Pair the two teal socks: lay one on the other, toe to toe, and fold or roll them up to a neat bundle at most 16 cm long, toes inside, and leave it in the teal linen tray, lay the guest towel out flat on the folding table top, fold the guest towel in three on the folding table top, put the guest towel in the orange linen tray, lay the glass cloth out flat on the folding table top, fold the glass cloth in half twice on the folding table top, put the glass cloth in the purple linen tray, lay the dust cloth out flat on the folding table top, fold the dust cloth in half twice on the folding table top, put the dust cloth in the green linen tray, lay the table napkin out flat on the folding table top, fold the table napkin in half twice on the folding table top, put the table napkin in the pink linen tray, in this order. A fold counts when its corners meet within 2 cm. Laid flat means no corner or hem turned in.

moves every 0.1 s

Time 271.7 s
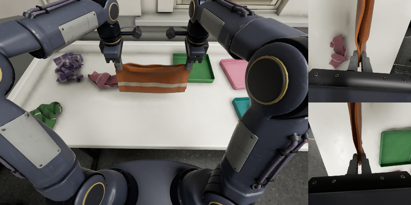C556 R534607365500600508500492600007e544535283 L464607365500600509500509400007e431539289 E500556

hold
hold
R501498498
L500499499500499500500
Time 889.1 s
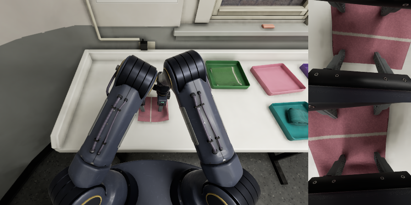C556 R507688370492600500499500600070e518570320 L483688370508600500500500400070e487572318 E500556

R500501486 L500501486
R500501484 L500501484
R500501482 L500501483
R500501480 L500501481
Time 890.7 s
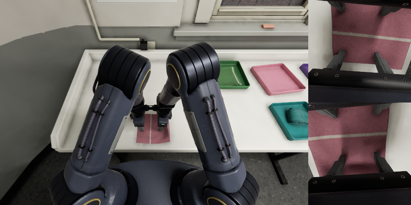C556 R507688340492600500499500600070e519558310 L483688340508600500500500400070e484558308 E500556

R500501479 L500501480
R500501480 L500501481
R500501481 L500501482
R500501483 L500501483
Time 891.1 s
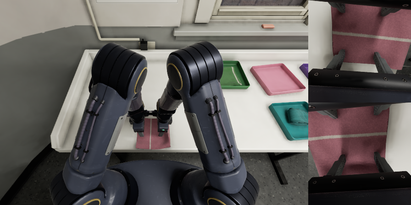C556 R507688333492600500499500600070e519556308 L483688333508600500500500400070e482556307 E500556

R500501485 L500501486
R500501488 L500501488
R500501490 L500501490
R501501493
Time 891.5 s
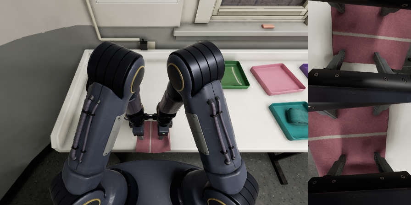C556 R507688328492600500499500600070e519555307 L483688328508600500500500400070e481555306 E500556

L500501497
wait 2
R500501497 L500501498
L500501497
R500502495 L500501496
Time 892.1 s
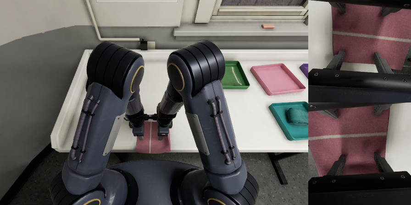C556 R507688328492600500499500600070e520554307 L483688328508600500500500400070e480554306 E500556

R501502494 L500501494
R501501493 L500501493
R500501493 L500501493
R500501494 L500501495
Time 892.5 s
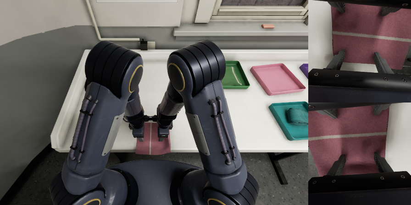C556 R507688326492600500499500600070e520554307 L483688326508600500500500400070e480554306 E500556

R500501495 L500501496
hold
hold
hold
R501494498 L500494498500500500503
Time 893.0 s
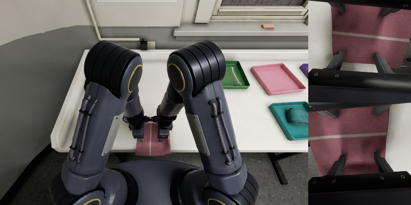C556 R507688325492600500499500600070e520554307 L483688325508600500500500400070e480554306 E500556

R501487498499500500497 L500487499500500500497
R500480499501500501500 L500480499501500499500
R501478501503500501494 L499478501503500499494
R503480508506500501500 L499480508507500499504
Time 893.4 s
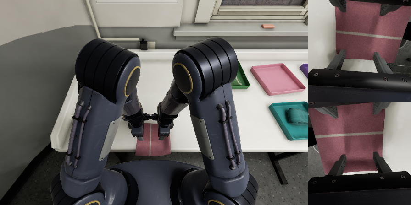C556 R507682325491600501499499600066e522549301 L483682325509600501500501400068e479549299 E500556

R507484517510501501497 L498484517510499500496
R509488525512501501500 L498488525512499499500
R511491527512500501500 L498491528512500499494
R509495528512500501500 L497494528512500499500
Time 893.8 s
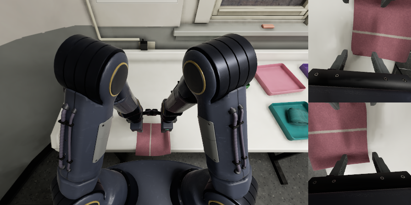C556 R511676335490598517500483599060e526545298 L482676335510598517501517401058e474545297 E500556

R508497526513500501495 L498497526512500500497
R507498525513500500500 L499499525513500500500
R506499524512500500500 L499499524512500500500
R504499521510500500500 L498498521510500500500
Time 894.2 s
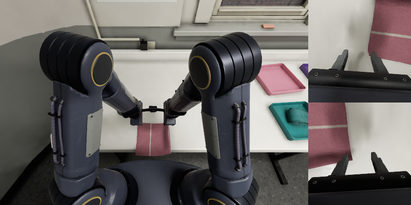C556 R514675345489594533500466594055e529547301 L481675346510594534501534406055e466546302 E500556

R503499514507500500500 L499498515507500500500e482505512
R502499507504500500500 L500499507504500500500e487503508
R501499502502500500503 L500499501502500500503e495502504
R500499499 Le500501501
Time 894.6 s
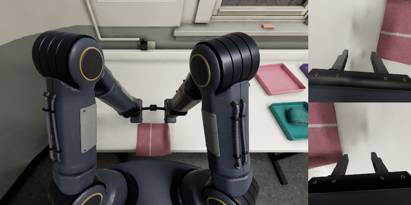C556 R515675350489591539500460592055e530547303 L481675350510591540501540408055e461547305 E500556

hold
L500500499
R500500499500500500497 L500500499500500500496
hold
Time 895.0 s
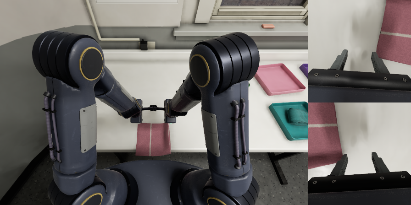C556 R515675349489591540500460592058e529547303 L481675350510591540501540408058e461547305 E500556

hold
R500499499500500500506 L500499499500500500507
hold
hold
B497500500
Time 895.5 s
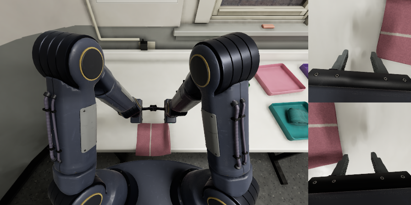C556 R515675349489591540500460592054e529547303 L481675350510591540501540408054e461547305 E500556

B488500500
B474500500
B460500500
L500498496 B449500501
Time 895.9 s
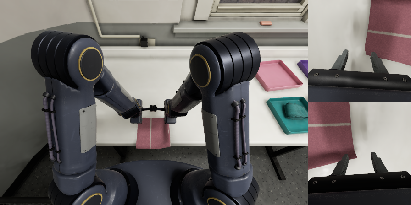C556 R515675348489591540500460592054e529547302 L481675349510591540501540408054e461547304 E500556

B440500501
B436499500
B436499500
B437500501
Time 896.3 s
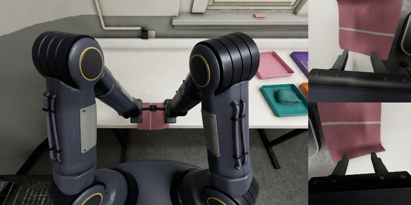C556 R515675349489591540500460592054e529547306 L481675350510591540501540408054e461547309 E500556

B444500501
B453500500
B465500500
B478500500
